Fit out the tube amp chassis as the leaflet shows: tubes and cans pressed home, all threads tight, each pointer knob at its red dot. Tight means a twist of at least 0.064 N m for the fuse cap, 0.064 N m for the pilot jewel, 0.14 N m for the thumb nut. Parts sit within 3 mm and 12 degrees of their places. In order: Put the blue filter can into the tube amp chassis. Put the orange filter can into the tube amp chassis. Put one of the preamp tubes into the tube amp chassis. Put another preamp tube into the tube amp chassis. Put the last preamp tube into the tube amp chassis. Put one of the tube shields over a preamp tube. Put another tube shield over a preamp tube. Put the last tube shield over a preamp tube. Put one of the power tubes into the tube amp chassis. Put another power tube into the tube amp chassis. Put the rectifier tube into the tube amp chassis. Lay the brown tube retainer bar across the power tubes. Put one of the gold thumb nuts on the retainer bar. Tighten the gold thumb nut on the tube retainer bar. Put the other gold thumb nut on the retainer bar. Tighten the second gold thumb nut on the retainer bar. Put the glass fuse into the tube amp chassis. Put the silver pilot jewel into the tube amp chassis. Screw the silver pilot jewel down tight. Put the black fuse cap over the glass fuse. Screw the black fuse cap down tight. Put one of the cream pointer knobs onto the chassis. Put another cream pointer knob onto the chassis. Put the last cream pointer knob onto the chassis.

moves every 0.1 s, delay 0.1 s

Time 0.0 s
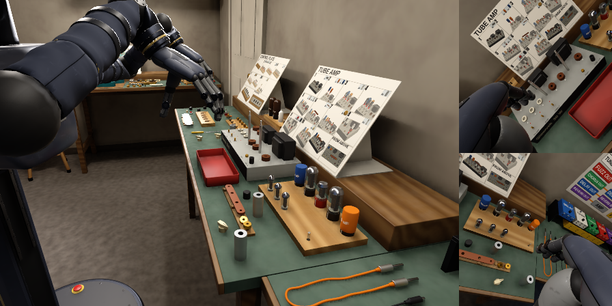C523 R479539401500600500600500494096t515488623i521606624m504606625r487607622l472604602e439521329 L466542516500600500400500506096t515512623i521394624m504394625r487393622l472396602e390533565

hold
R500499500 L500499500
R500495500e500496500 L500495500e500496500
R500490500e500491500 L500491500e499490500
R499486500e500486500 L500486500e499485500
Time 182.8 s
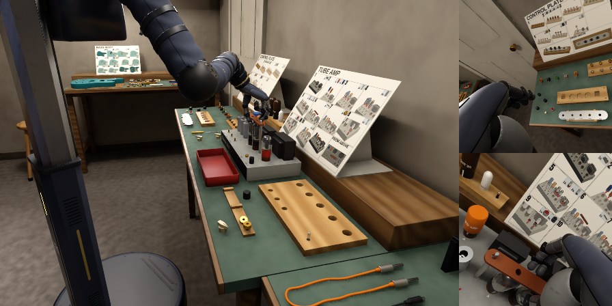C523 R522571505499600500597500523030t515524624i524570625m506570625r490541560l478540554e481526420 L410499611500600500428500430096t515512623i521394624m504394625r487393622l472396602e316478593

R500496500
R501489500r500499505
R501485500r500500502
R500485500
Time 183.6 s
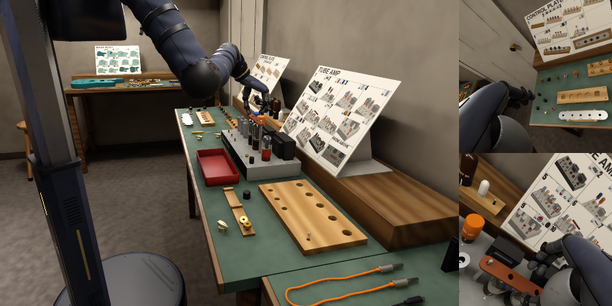C523 R522565505500600500597500523031t515524624i524570625m506570625r490540566l478540559e482525420 L410499611500600500428500430096t515512623i521394624m504394625r487393622l472396602e316478593

hold
R499489495
R498481487500499500500
R497489472e503484469
R496503457500498500500
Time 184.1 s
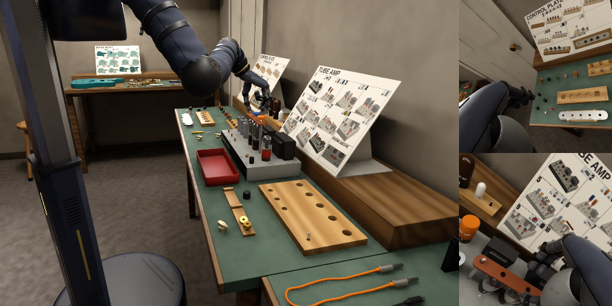C523 R522560502500600501597500524031t515524624i524570625m506570625r490540566l478540559e483523417 L410499611500600500428500430096t515512623i521394624m504394625r487393622l472396602e316478593

R495511449500497500500
R494515448
R494516448500498500500
R494516449500498500500
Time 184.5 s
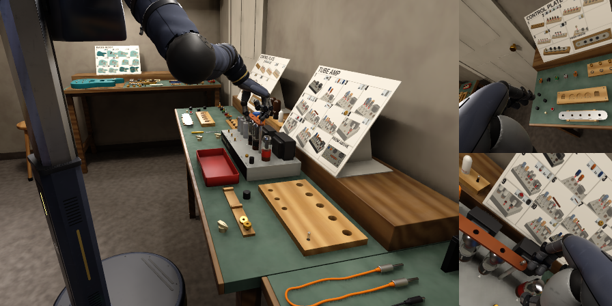C523 R520565480500600501596500526031t515524624i524570625m506570625r490540566l478540559e481512396 L410499611500600500428500430096t515512623i521394624m504394625r487393622l472396602e316478593

R494516449499497500500
R494516449
R494515449500498500500e493456474
R494516448500498500500
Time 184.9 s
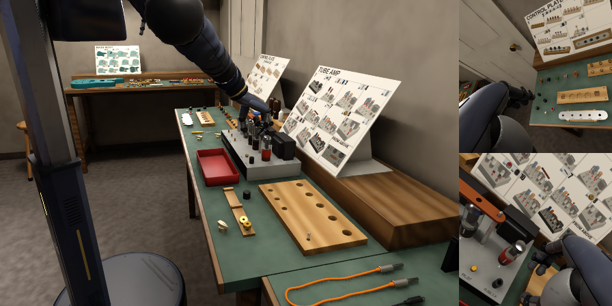C523 R517572459500600500595500530031t515524624i524570625m506570625r490540566l478540559e477493380 L410499611500600500428500430096t515512623i521394624m504394625r487393622l472396602e316478593

R494516447499497500500
R493516447499497500500e466486480
R493516448e453498481
R493516447500498500500e439512485
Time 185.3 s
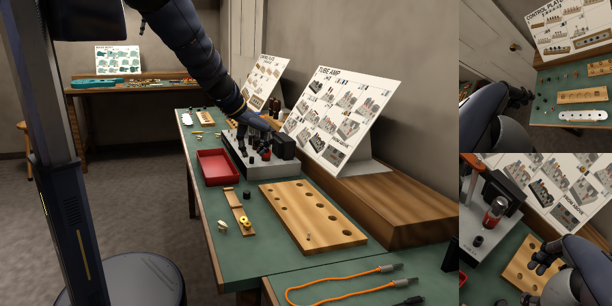C523 R515578436500600500594500534031t515524624i524570625m506570625r490540566l478540559e468481370 L410499611500600500428500430096t515512623i521394624m504394625r487393622l472396602e316478593

R494516448500498500500e435519491
R494516449500498499500e443519498
R494515452499498499500e457513501
R494514455499497500500e469510503
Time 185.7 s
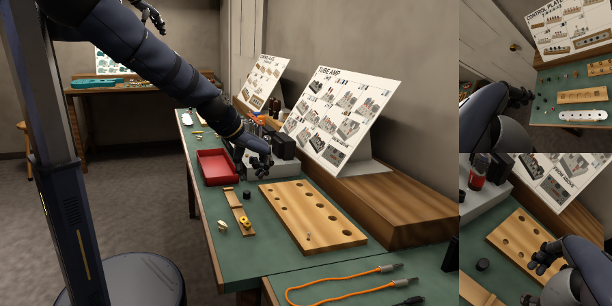C523 R513585414500600501593500536031t515524624i524570625m506570625r490540566l478540559e444487366 L410499611500600500428500430096t515512623i521394624m504394625r487393622l472396602e316478593

R496515461e483506502
R497518469500498500500e498502501
R496520474e508499500
R497521481e514500500
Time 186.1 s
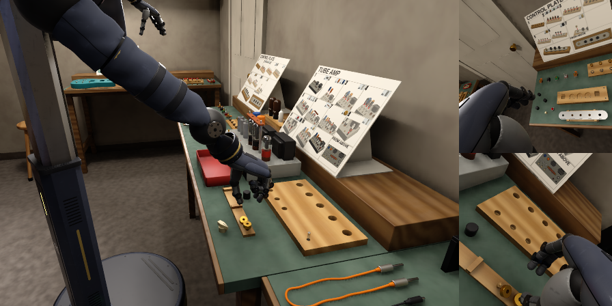C523 R511592399500600500592500539031t515524624i524570625m506570625r490540566l478540559e436489366 L410499611500600500428500430096t515512623i521394624m504394625r487393622l472396602e316478593

R499523490
R500516497
R500506500
hold
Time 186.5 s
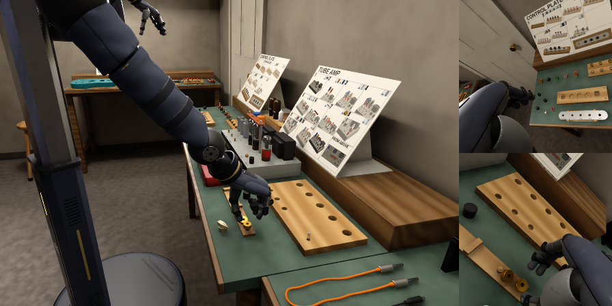C523 R511600395500600500592500540031t515524624i524570625m506570625r490540566l478540559e443489367 L410499611500600500428500430096t515512623i521394624m504394625r487393622l472396602e316478593

R499500500
hold
R500505500
R499511501
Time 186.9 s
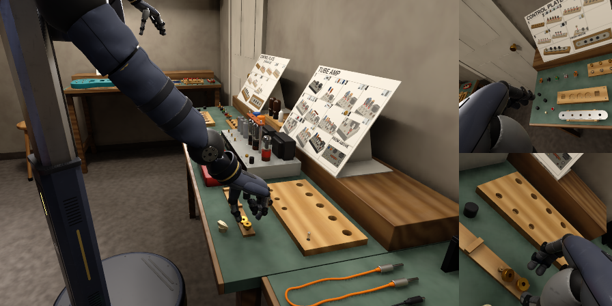C523 R510600395500600500592500539031t515524624i524570625m506570625r490540566l478540559e443489367 L410499611500600500428500430096t515512623i521394624m504394625r487393622l472396602e316478593

R499514501
R500513500
R500508499
hold
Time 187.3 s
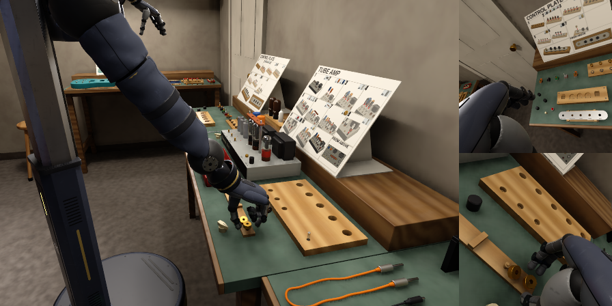C523 R510605395500600500592500540031t515524624i524570625m506570625r490540566l478540559e447491368 L410499611500600500428500430096t515512623i521394624m504394625r487393622l472396602e316478593

hold
Rt500502500i500499500m500498500
Rt500504500i500496500m500495500
hold
Rt500504500i500496500m500495500
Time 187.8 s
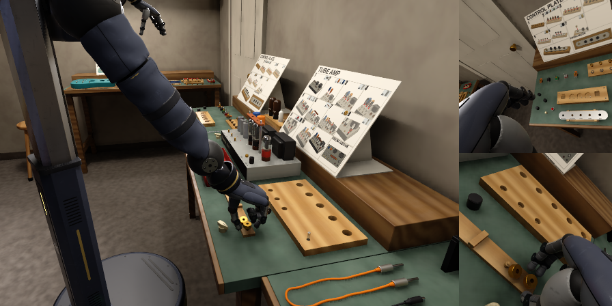C523 R510606395500600500592500540026t515526624i524568625m506567625r490540566l478540559e447492368 L410499611500600500428500430096t515512623i521394624m504394625r487393622l472396602e316478593

Rt500503500i500496500m500495500
Rt500503500i500496500m500495500
Rt500503500i500496500m500495500
Rt500503500i500496500m500495500
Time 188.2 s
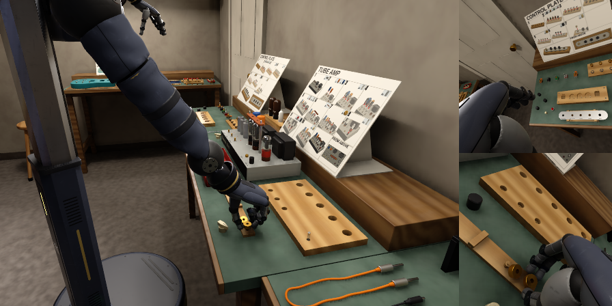C523 R510606395500600500592500540017t515530624i524563625m506561625r490540566l478540559e447492368 L410499611500600500428500430096t515512623i521394624m504394625r487393622l472396602e316478593

Rt500504500i500496500m500495500
Rt500499500i499495500m500500499
Rt500503499i499499500m500498499
Rt500507498i499498499m500496498r500500498l501500499
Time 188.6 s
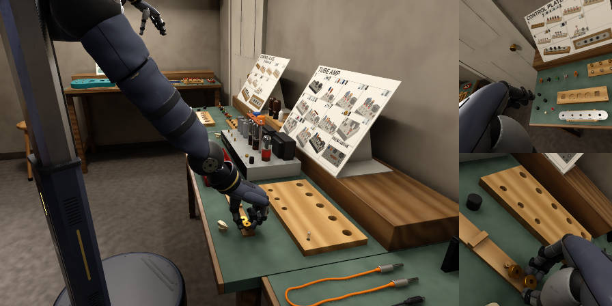C523 R510606395500600500592500540015t515529625i524560626m506559625r490540566l478540559e447492368 L410499611500600500428500430096t515512623i521394624m504394625r487393622l472396602e316478593

Rt500509498r500500497l501500497
hold
Ri499497499r500500497
Rr500500497l500500498
Rl500500498
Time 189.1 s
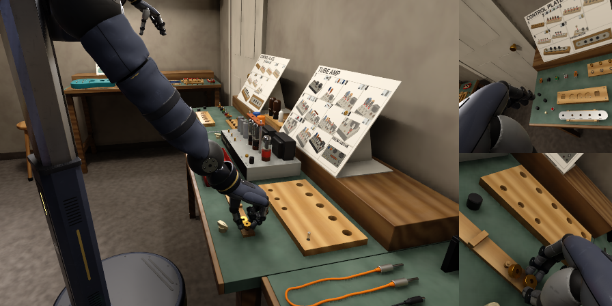C523 R510606395500600500592500539013t515531624i524560625m507558625r490540563l479540557e447492368 L410499611500600500428500430096t515512623i521394624m504394625r487393622l472396602e316478593

Rr500500497l500500498
R500496501t500508498i500496499l500501498
R500490501r500501498l500501498
R499486500m499496498r500501498l500501498
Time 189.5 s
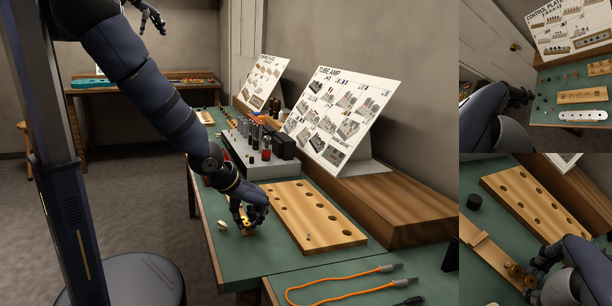C523 R510605395500600500592500540013t515531624i523560625m507558625r490540559l479540554e447492368 L410499611500600500428500430096t515512623i521394624m504394625r487393622l472396602e316478593

R499484500l500501498
R500488500m500495498r499501498
R500495500500500499500m500496499
Rr499501499
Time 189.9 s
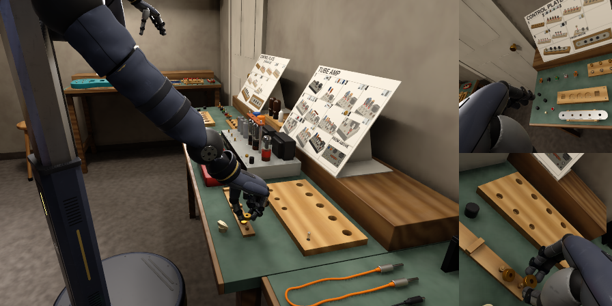C523 R510599395500600500592500539013t515531624i524560625m506558625r490541557l478541552e442490367 L410499611500600500428500430096t515512623i521394624m504394625r487393622l472396602e316478593

hold
hold
R500494508500496500500t500509498r500501499l500500499
R501486518500491500500e504491497
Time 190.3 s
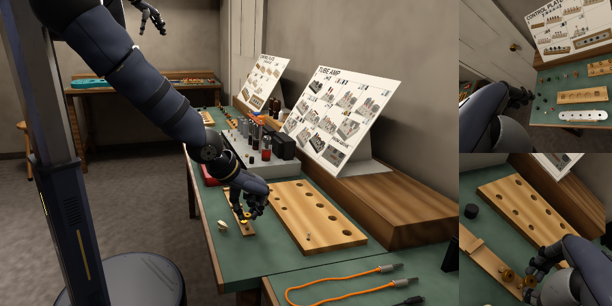C523 R510599395501600500592499540013t515531624i524560625m506558626r490542556l478542551e441490367 L410499611500600500428500430096t515512623i521394624m504394625r487393622l472396602e316478593

R503482533500483500500e509492498
R504483546500476501500e512498500
R504483554500472501500m500495498r500501500e509509504
R503483556500471500500i499495498e505517507
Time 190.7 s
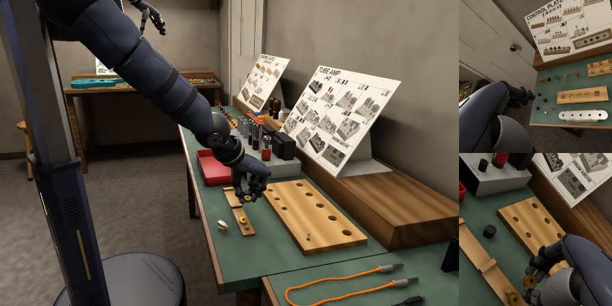C523 R511593408500600500580500560013t515532624i524560625m506558626r490543556l478542551e444487366 L410499611500600500428500430096t515512623i521394624m504394625r487393622l472396602e316478593

R503483556501471500500e507522510
R504483556501471500500t500509497e520517510
R504482557501472500500e536508510
R505483557500472500500e545502512
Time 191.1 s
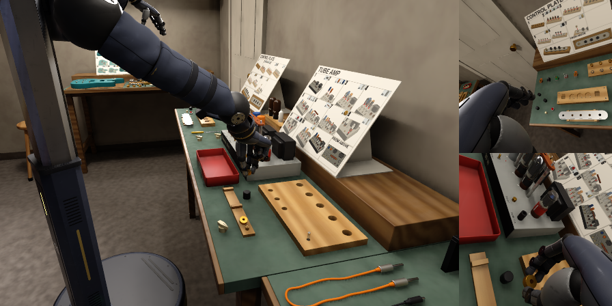C523 R512586432500600500548500588012t515531624i524560625m506558626r490543556l478542551e449495370 L410499611500600500428500430096t515512623i521394624m504394625r487393622l472396602e316478593

R505484555500472501500
R505483555500472501500
R504483554501472500500
R503483554501472500500
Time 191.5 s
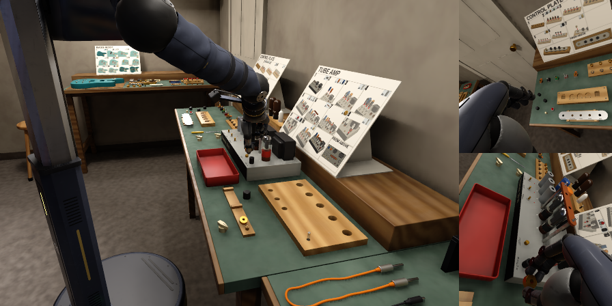C523 R514579456500600499508501600012t515532624i524560625m506558626r490543556l478542551e469496377 L410499611500600500428500430096t515512623i521394624m504394625r487393622l472396602e316478593

R503484553501472501500
R503484552500473501500
R503485553500473500500
R505485555501472500500
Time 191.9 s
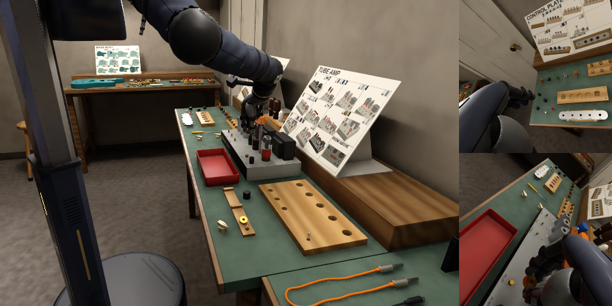C523 R515572478500600500466500594012t515532624i524560625m506558626r490543556l478542551e485503393 L410499611500600500428500430096t515512623i521394624m504394625r487393622l472396602e316478593

R505484556501472500500
R504482557500472500500
R504482557500472500500
R504482556501472500500
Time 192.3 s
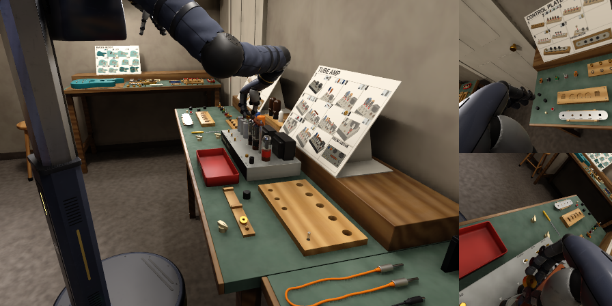C523 R516565502500600500431500572012t515532624i524560625m506558626r490543556l478542551e496512420 L410499611500600500428500430096t515512623i521394624m504394625r487393622l472396602e316478593

R503491544500477500500
R501503527500486499500e507495539
R500508512500494499500e503497518
hold
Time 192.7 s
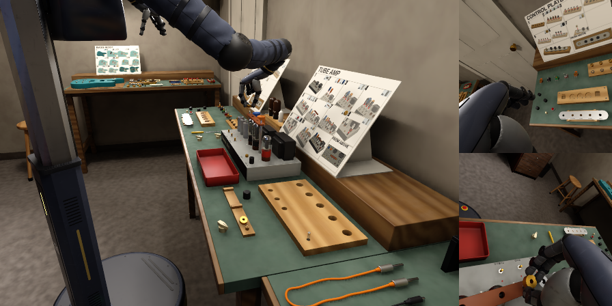C523 R517562521500600500411500546012t515532624i524560625m506558626r490543556l478542551e502511446 L410500612500600500428500430096t515512623i521394624m504394625r487393622l472396602e316478593

R500500499501500500500
hold
R500500501
R501503502
